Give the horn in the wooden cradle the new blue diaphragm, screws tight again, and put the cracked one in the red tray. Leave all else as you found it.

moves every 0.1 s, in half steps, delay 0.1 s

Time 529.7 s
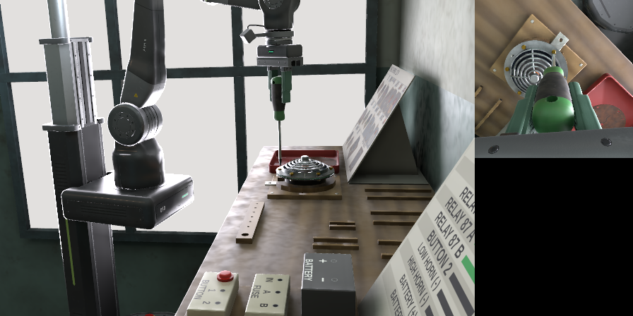C513 R523542563500600499424500565031e449454610

R493496503502388501500
R493496503502386501500
R494496501500386500500
R494496498500388500500
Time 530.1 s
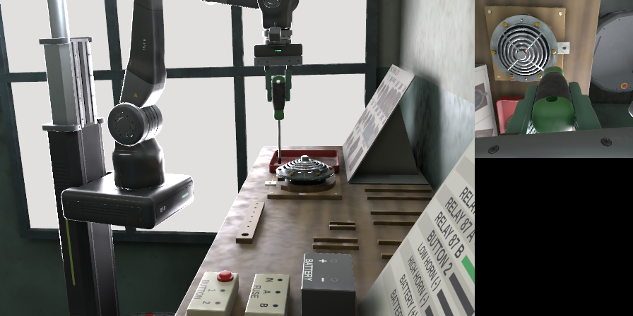C513 R522541563500600500401500483031e448454610

R494496498500388500500
R495498497500386500500
R495498497500386500500
R497498498500388500500
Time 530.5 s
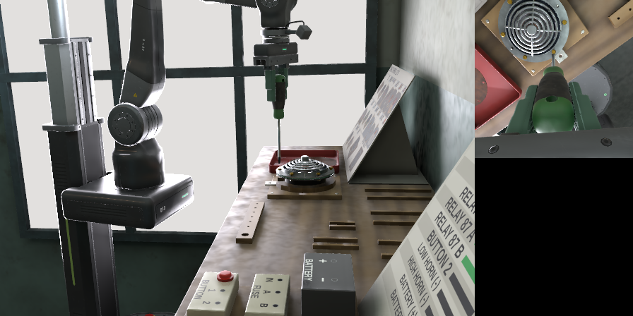C513 R521541562500600500449500414031e447454610

R498496499500388500500
R498496496500386500500
R499496497498386499500
R501496498498388499500
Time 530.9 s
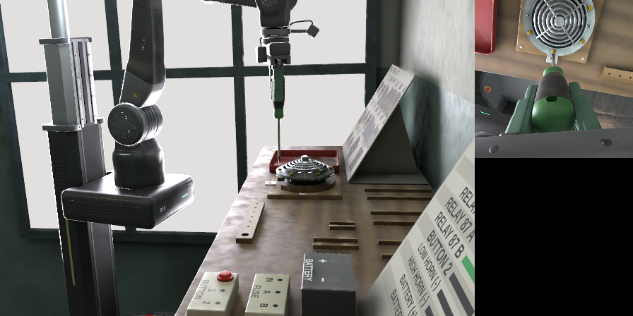C513 R521540562500600500533500406031e447454610

R503496499500388500500
R504498501500386500500
R502498504500386500500
R501496506500396500500
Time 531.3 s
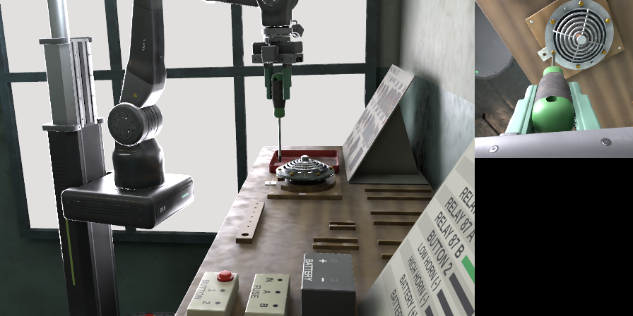C513 R522540562500600500593500464031e448454610

R501496503498436499500
R499498502498478499500
hold
hold
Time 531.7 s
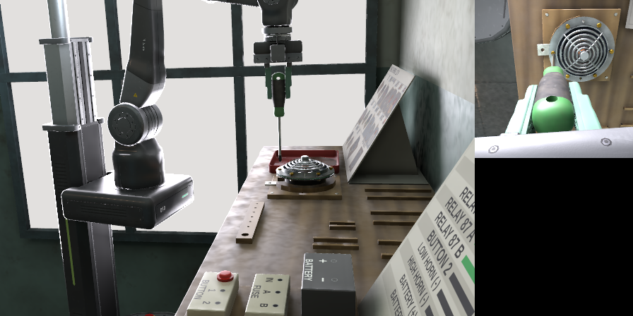C513 R522539562501600500600499492031e448454610

hold
hold
hold
R498500499
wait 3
R497506501500498500500
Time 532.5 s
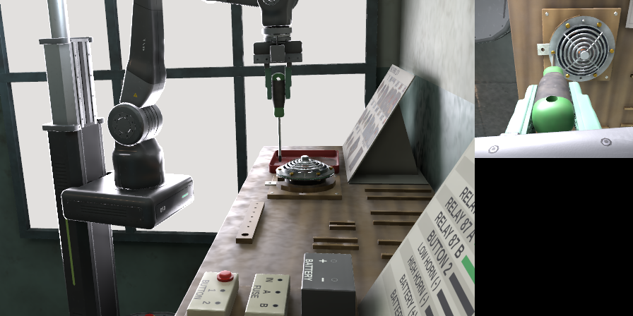C513 R522540562501600500600499492031e448454610

R497514501502496501500
R497516501
R498512499
R497508501
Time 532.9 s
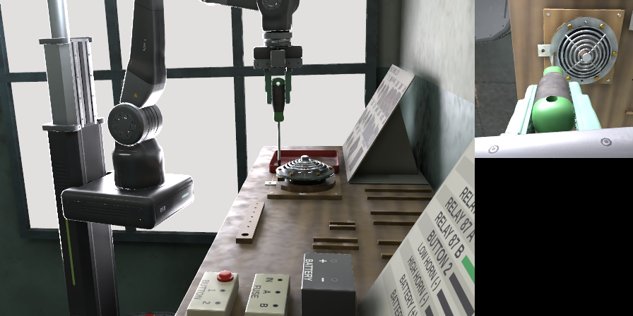C513 R522543561500600500600500494031e449454609

R497506501
hold
R499502502
hold
hold
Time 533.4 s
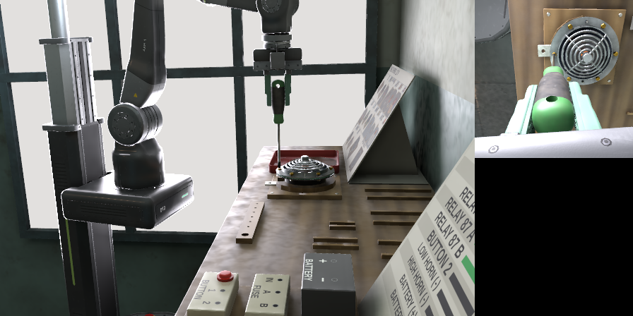C513 R522544562500600500600500494031e449454609

hold
R500500500
R498498499
R499498497
R498498496
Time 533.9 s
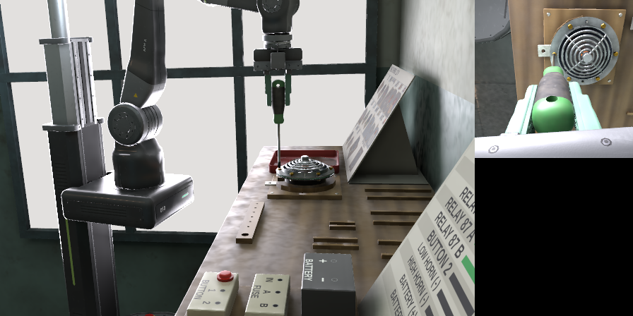C513 R522543561500600501600500494031e449454609

R498500496
R498500496498498499500
R498500499498494499500
R499500502498490499500
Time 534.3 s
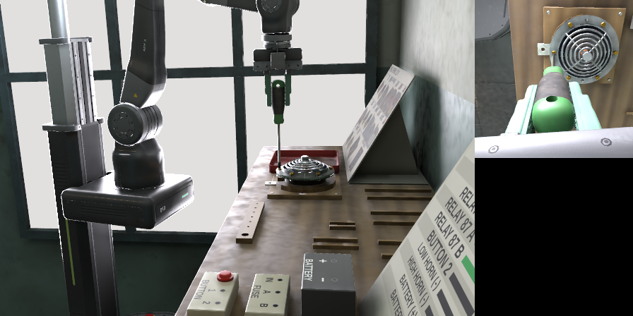C513 R522544560500600500600500496031e449454609

R499500504500492500500
R499500504
R500500507
R499500509500502500500
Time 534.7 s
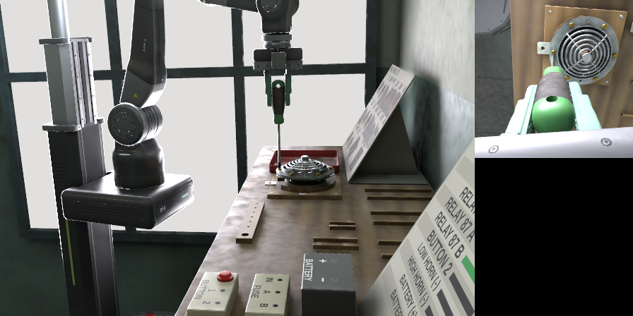C513 R522544561500600499600500499031e449454609

R498500503500512500500
R497500498503520499500
R498500496503516499500
hold
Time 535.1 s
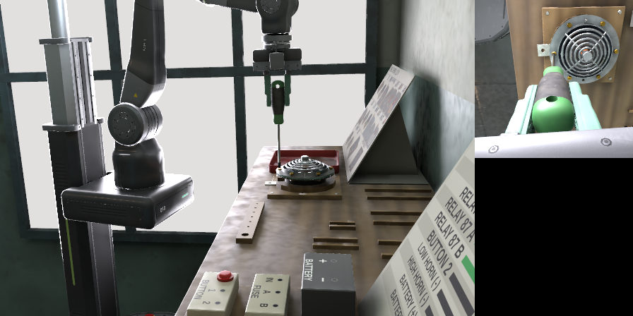C513 R522544561500600500599500489031e449454609

R498498496
hold
R498500499497494501500
R499502504497488501500
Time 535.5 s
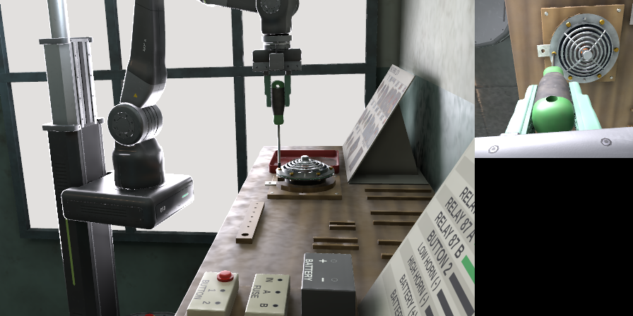C513 R522544561500600501600500490031e449454609

hold
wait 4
R499502502
R499504504500506500500
R498504506500542500500
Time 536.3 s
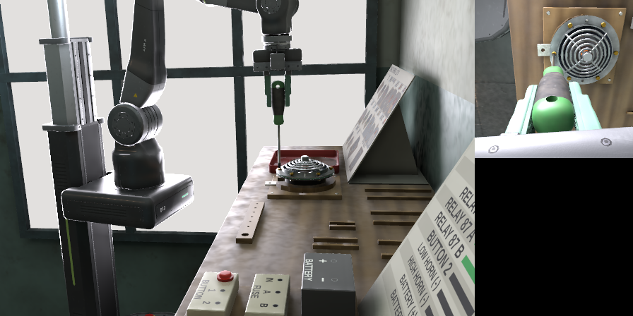C513 R522544561500600500600500493031e449454609

R498504506500582500500
R498504506503600499500
R499506504503602499500
R501506503503604499500
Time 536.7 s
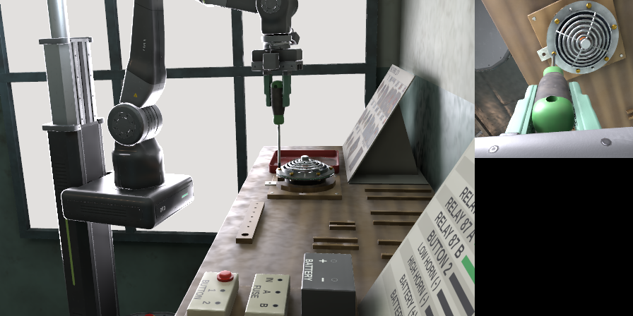C513 R522544562500600499578499438031e449454610

R500506500501604498500
R502508501500604500500
R502508501500598500500
R500508500498562499500
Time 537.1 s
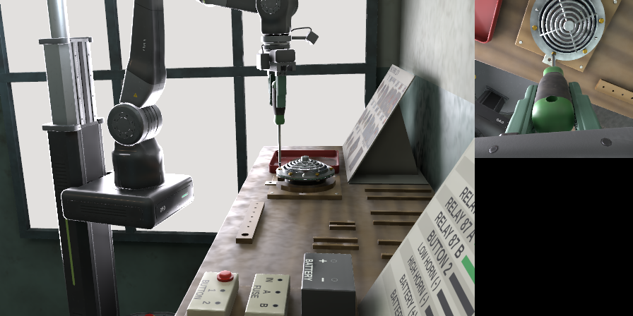C513 R522544562499600500514500401031e449454609

R500508500498524499500
hold
hold
R499504502500490500500
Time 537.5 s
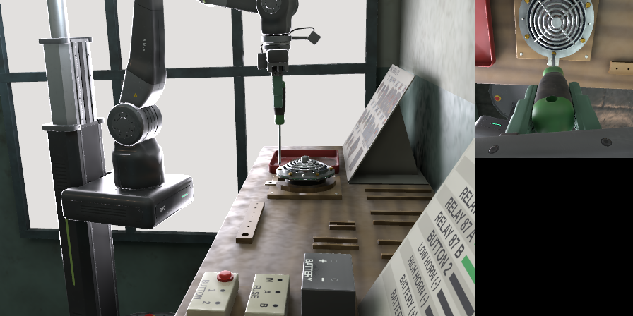C513 R522544562500600500497500400031e449454609

R496502502498478499500
R496498502500486500500
R497496501500502500500
R497492501500502500500
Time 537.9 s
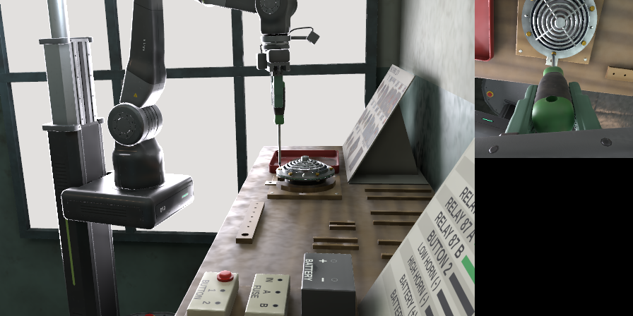C513 R522544563500600500506500400031e448454610

R499490502500494500500
R499492502
R499496502500498500500
hold
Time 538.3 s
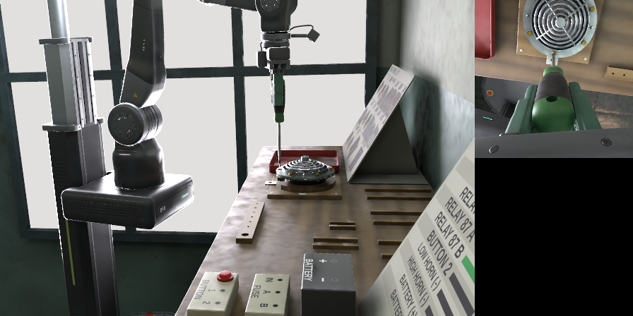C513 R521543563500600500507500400031e448454610

hold
R508472498500454500500
R521448498500408500500
R534446497500394500500
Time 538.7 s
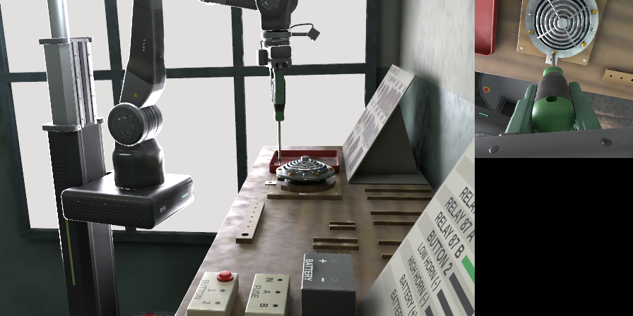C513 R523538562500600500532500405031e448454610

R546456493500394500500
R554470489500394500500
R560482488500392500500
R563494490500392500500
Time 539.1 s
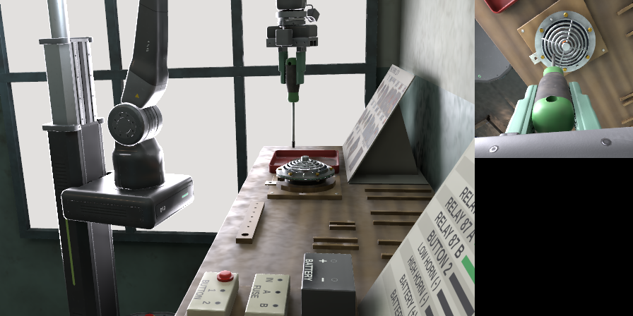C513 R534530560500600500591500459031e457457607

R563504493500392500500
R555516494501394498500
R548526494499394497500
R533536494499392497500
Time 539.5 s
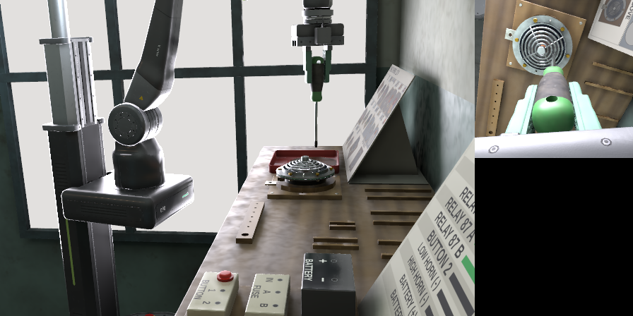C513 R547532559499600500592500539031e469461604

R519540496500400500500
R508526498500440500500
R500508500500480500500
hold
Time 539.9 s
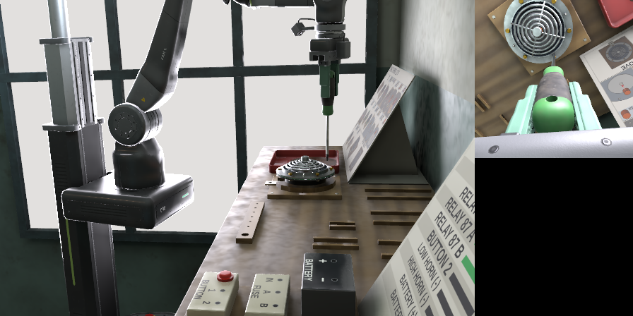C513 R551539558499600500556500583031e472463603

hold
R506506495
R515516489501498498500
R511518491
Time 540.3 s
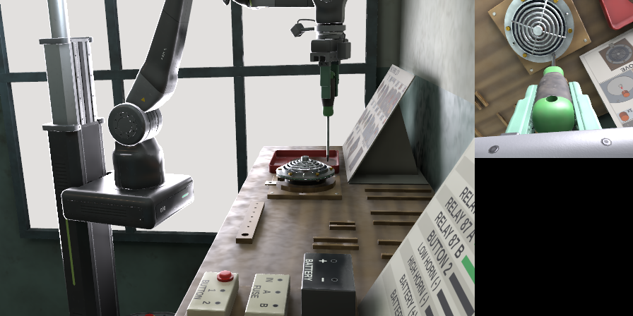C513 R552540557500600500555500583031e474465602

R499514497500508500500
R493506500498546499500
R493504500500586500500
R494504498501606503500
